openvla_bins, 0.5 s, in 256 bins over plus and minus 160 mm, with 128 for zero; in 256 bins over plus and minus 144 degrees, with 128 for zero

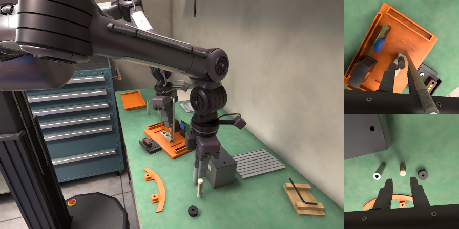R 77 148 579, -3 89 46, 17 46 -87, 30. L -10 32 823, 15 91 38, -48 41 -78, 21. Base. Camera 1329, 0 -89 -46

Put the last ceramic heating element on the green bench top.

128 128 128 128 128 128 69 128 140 134 128 128 128 48 128 128 128
